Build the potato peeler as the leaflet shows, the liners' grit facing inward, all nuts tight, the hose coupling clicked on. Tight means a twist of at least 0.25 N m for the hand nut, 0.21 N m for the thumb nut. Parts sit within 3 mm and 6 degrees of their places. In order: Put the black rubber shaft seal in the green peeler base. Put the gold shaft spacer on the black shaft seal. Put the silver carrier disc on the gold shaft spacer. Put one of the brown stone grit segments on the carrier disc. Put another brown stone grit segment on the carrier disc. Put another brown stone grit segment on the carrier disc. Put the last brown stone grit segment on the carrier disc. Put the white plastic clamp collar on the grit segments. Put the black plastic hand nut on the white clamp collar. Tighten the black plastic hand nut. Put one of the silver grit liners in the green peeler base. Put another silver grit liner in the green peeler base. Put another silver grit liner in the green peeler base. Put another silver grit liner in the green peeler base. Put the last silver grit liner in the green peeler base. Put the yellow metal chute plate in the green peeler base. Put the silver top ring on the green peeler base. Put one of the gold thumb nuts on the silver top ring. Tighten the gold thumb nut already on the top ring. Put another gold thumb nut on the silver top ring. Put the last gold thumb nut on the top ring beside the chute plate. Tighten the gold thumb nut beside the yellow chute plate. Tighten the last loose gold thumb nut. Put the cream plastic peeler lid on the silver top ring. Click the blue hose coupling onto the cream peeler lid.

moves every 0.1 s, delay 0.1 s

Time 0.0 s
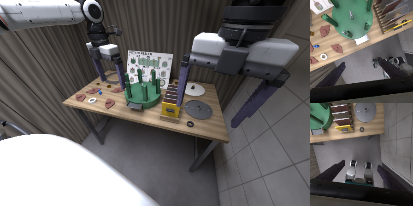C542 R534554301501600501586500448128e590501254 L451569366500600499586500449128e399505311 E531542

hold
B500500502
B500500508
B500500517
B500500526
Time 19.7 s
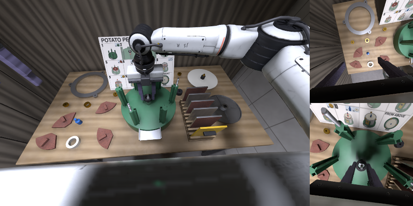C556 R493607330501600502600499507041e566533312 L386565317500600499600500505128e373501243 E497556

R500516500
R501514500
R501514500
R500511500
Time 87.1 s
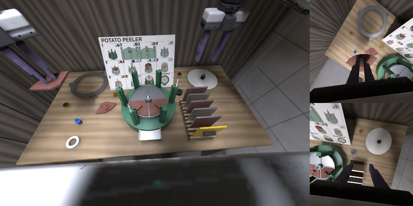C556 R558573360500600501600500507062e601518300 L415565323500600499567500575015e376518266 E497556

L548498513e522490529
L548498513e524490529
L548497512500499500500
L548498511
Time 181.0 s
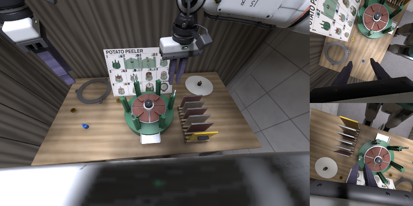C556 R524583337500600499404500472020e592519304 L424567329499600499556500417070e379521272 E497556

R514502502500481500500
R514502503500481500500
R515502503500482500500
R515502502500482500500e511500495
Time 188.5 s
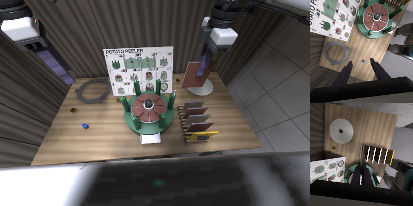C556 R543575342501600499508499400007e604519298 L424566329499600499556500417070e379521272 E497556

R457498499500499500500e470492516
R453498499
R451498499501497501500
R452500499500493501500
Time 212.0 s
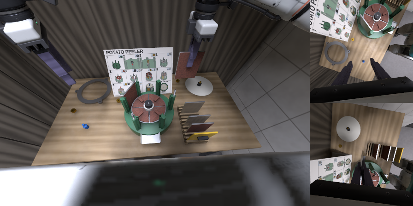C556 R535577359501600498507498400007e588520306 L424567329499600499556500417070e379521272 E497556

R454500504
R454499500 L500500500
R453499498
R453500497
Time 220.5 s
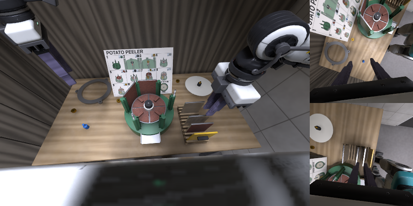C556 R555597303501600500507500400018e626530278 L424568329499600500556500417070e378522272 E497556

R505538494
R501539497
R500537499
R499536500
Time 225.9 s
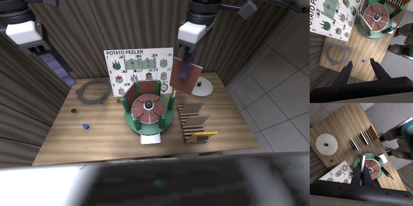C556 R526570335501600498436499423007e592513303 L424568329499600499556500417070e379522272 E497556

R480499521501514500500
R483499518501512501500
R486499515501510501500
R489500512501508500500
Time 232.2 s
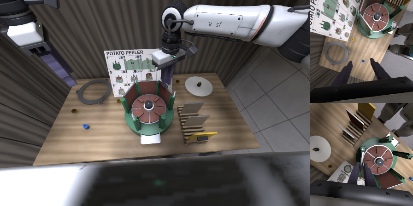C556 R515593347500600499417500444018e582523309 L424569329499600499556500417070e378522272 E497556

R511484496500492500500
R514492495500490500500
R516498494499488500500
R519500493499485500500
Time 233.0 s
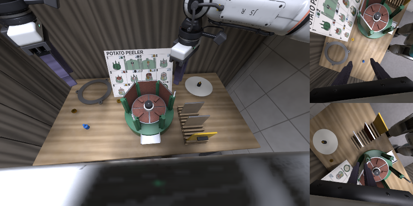C556 R530588341500600499445500416018e597522303 L424569329499600499556500417070e378522272 E497556

R524502491499481500500
R524501492499481500500
R524501492500482500500
R524501492500483500500
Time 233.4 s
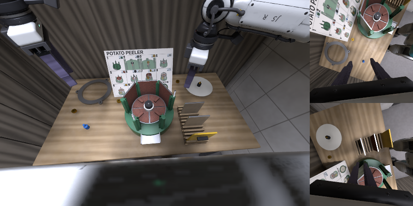C556 R540588337501600500471500404018e607524297 L424569329499600499556500417070e378522271 E497556

R523502492499483499500
R521507493499484499500
R518513494500486500500
R514524494500489500500
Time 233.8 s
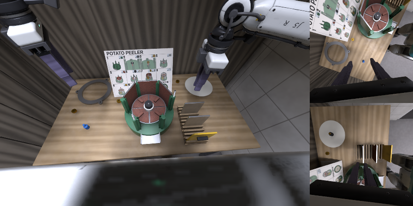C556 R550591334501600500496500400018e615527292 L424569329499600499556500417070e378522271 E497556

R510534495500492500500e507511494
R505539497500495500500e504512497
R502540499e501514500
R501539501
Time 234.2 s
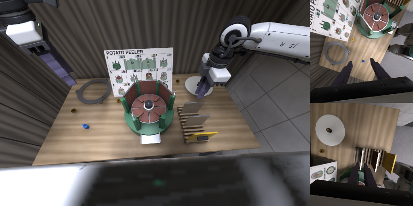C556 R553605332501600500507500400018e617532290 L424568329499600499556500417070e378522272 E497556

R501538501
R501536500
R500533500
R500527500
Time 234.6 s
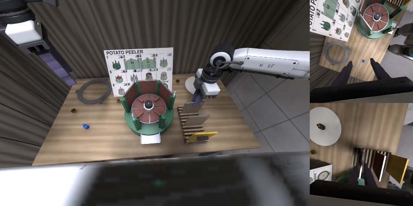C556 R554621332501600499507499400018e616538291 L424568329499600499556500417070e378522272 E497556

R500522500
R500516501
R500510501
hold
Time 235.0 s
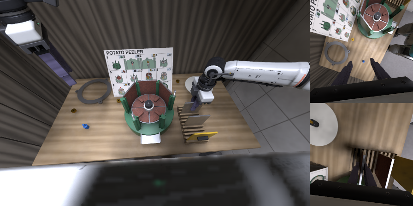C556 R554630332501600500507499400018e615542292 L424568329499600499556500417070e378522272 E497556

R500501500
hold
hold
R500500500500500500482
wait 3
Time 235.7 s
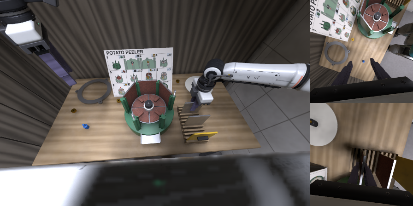C556 R554631332501600500507500400018e615542292 L424568329499600499556500417070e378522272 E497556

hold
hold
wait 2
R500496501
R500493501
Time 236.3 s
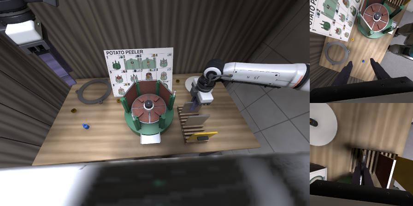C556 R554631332501600499507499400007e615542292 L424568329499600499556500417070e378522272 E497556

R500490501
R500490501
R500489500
R500488500
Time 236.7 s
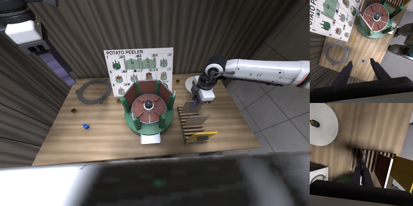C556 R554627332501600499507499400007e615540291 L424568329499600499556500417070e378522272 E497556

R500485501
R500480501
R500472500
R500464499e502483498 Le500500500
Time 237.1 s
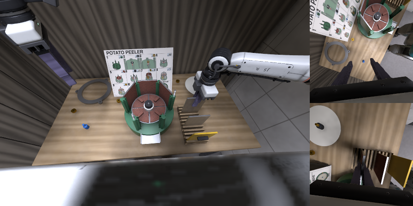C556 R554618332501600500507500400007e616537290 L424568329499600499556500417070e378522271 E497556

R500457499e502480498
R500451499e501480498
R500449500e499480499
R499450500e497481500
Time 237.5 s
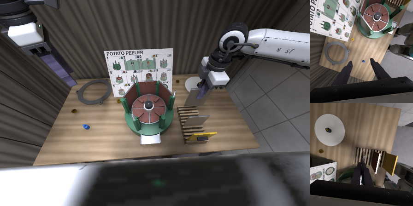C556 R554598332501600500507500400007e617529289 L424569329499600499556500417070e378522272 E497556

R499453501e496482501
R499458500e496484501
R497464499500501500500e494485502
R492468498500503499500e491486504
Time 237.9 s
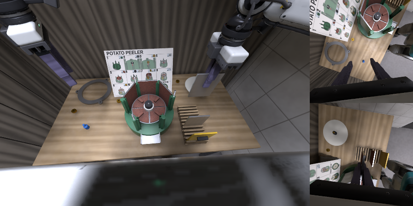C556 R553579332501600500506500400007e616521289 L424568329499600499556500417070e378522272 E497556

R483474497500506499500e487487508
R475481496500509500500e484487511
R468490494500511500500e481489513
R464496494500513500500e477491515
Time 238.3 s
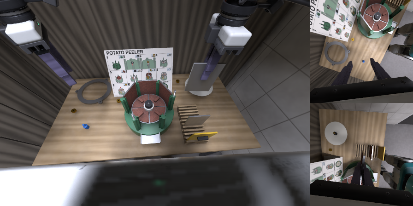C556 R543571330502600499493500400007e608516294 L424568329499600500556500417070e378522272 E497556

R458499492500515500500e472491516
R452499491500517501500e467490517
R450499490500518501500e464490516
R450499490500518500500
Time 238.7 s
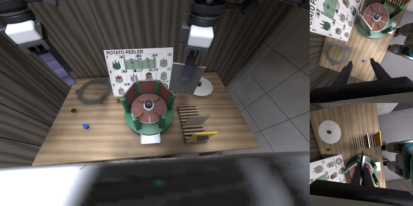C556 R523570326502600499469499405007e594511301 L424568329499600499556500417070e379522272 E497556

R450499490501518500500
R451499490501518501500
R452499490500518501500
R452499490500518501500
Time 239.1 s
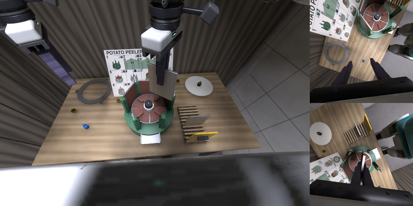C556 R502570322501600498444499417007e575507306 L424568329499600499556500417070e379522272 E497556

R453499491501517501500
R455500491501516500500
R460500492500514500500
R466499494500512501500
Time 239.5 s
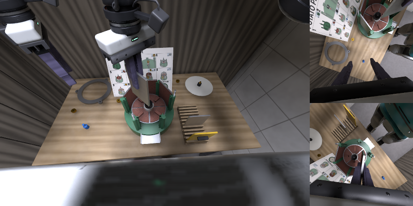C556 R482570318502600498426500433007e556505306 L424568329499600499556500417070e379522272 E497556

R473498496500510501500
R479499496501507501500
R484504497501505500500
R489508498500503500500
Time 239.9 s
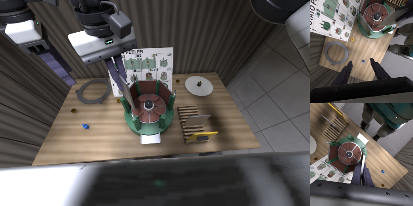C556 R472572317501600499418500443007e547505305 L424568329499600499556500417070e379522272 E497556

R495513500
R499517501500501501500
R501519500
R500518500500500500500
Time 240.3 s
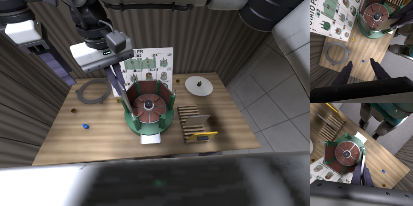C556 R471578317500600499417499444007e546509306 L424568329499600499556500417070e378522272 E497556

R500513499
R500509499
hold
R500500500
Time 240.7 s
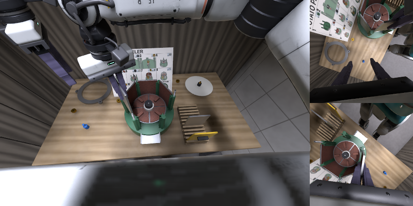C556 R471583317500600499417500444007e546511307 L424568329499600499556500417070e379522272 E497556

hold
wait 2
R500500500
R500501500
R500503500e500498499
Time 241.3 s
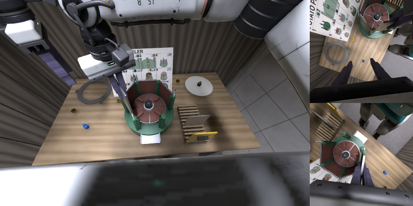C556 R471583317500600499417500444007e546511307 L424568329499600499556500417070e379522272 E497556

R500504500
R500504500
R500505500
R500504500
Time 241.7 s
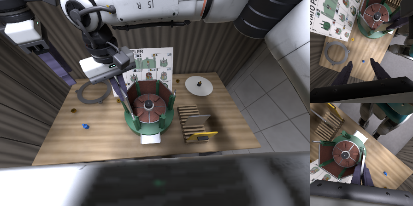C556 R471585317500600499417500444007e546511307 L424568329499600499556500417070e379522272 E497556

R501503500
hold
hold
hold
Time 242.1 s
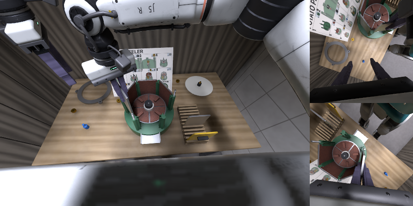C556 R471586317500600499417500444007e546512307 L424568329499600499556500417070e379522272 E497556

R499504499
R500510499
R500519500
R500525500
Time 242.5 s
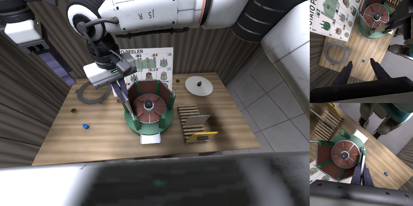C556 R471591317500600499417500444007e546514308 L424568329499600499556500417070e379522272 E497556

R500529500
R500530500
R500530500
R500528501
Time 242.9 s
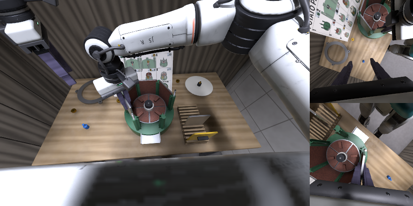C556 R471605317500600498417500444007e544521309 L424568329499600499556500417070e379522272 E497556

R500524501
R501519500
R500513500
R500509500
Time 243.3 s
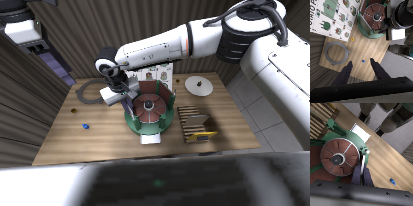C556 R471614317500600498417499444007e544525310 L424568329499600499556500417070e379522272 E497556

R500504500
hold
hold
R500499499500500500515
R500499499500500500511
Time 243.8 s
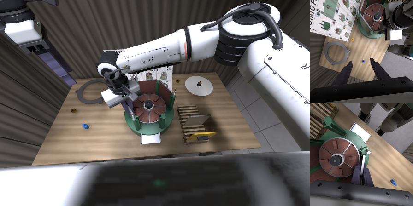C556 R471615317500600499417500444007e543526310 L424568329499600499556500417070e379522272 E497556

R500499500
hold
hold
hold
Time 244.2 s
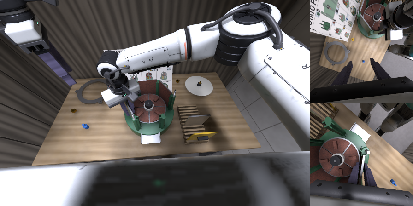C556 R471615317500600499417499444018e543526310 L424568329499600499556500417070e379522272 E497556

hold
hold
hold
R500495500
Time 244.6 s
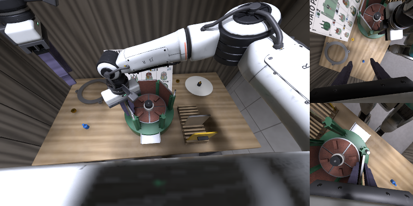C556 R471615317500600499417500444018e543526310 L424568329499600499556500417070e379522272 E497556

R500489499
R500480499
R500473500
R500467499
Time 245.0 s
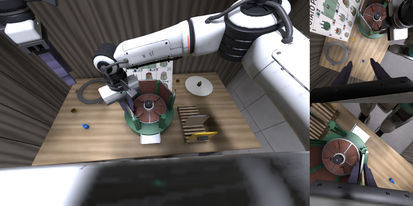C556 R471607317500600499417499444018e544522309 L424568329499600499556500417070e379522272 E497556

R500464499
R500464499
R503468500500499500500
R510474500500496500500
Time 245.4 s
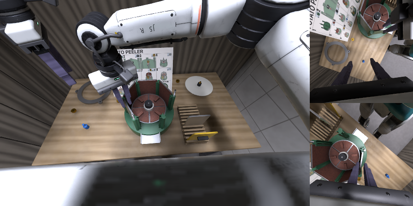C556 R472591316500600499417499444018e546514308 L424568329499600499556500417070e379522272 E497556

R518481500500493500500
R526489500500491499500
R531497499499490499500
R537501499499487500500
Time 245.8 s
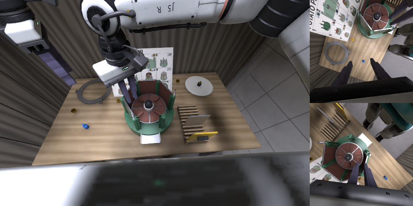C556 R482586316501600499425500434018e557511309 L424568329499600499556500417070e379522272 E497556

R543501498500485500500
R547501497500484500500e545499497
R549502496499483499500e546500494
R550503496499482499500
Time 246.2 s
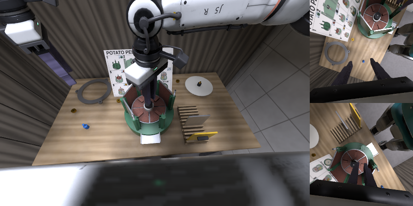C556 R502587315500600499444500417018e577512307 L424568329499600500556500417070e378522272 E497556

R550503496500482499500
R551502497500482499500
R551502498499482499500
R550502498499483499500
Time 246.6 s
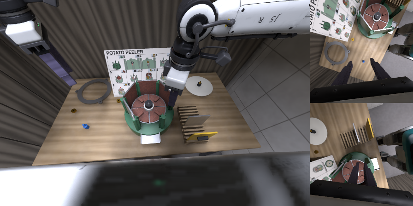C556 R524588313501600500469500405018e599515300 L424568329499600499556500417070e378522272 E497556

R549502497500483499500
R546501498500484499500e538507472
R542503499499485499500e532507473
R537509499499487499500e527510476
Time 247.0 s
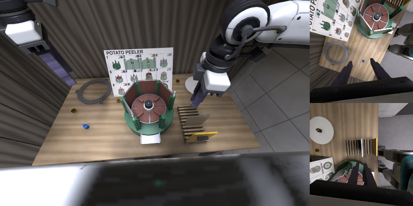C556 R544589312501600500493500400018e617519288 L424568329499600499556500417070e378522272 E497556

R531518499500489499500
R523527499500492499500
R515534499500494499500
R507536501500497500500
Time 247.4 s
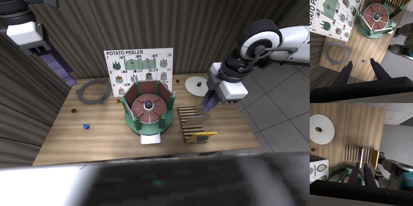C556 R554600312501600500506500400018e624527281 L424568329499600499556500417070e378522272 E497556

R503537501
R501537501
R500536500
R499534500e497510505
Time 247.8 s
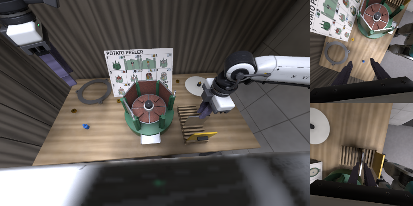C556 R555617312501600499507499400018e624533282 L424568329499600499556500417070e378522272 E497556

R499531500e496508506
R500526500
R500520500
R500514500
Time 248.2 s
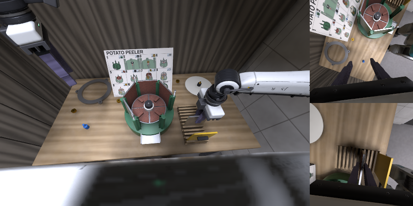C556 R555628312501600499507499400018e622537284 L424568329499600499556500417070e378522272 E497556

R500509500
R500504500
hold
hold
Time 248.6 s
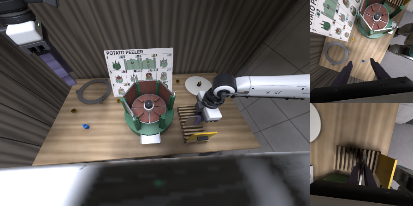C556 R555631312501600500507499400018e622538285 L424568329499600499556500417070e378522272 E497556

R500500500500500500482
hold
hold
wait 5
R500497500
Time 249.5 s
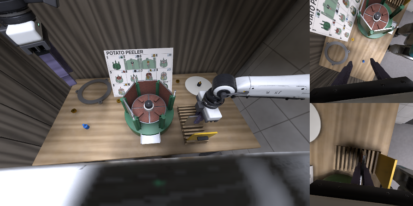C556 R555631312501600499507499400007e622538285 L424568329499600499556500417070e378522272 E497556

R500493500
R500490500
R500490500
R500490500
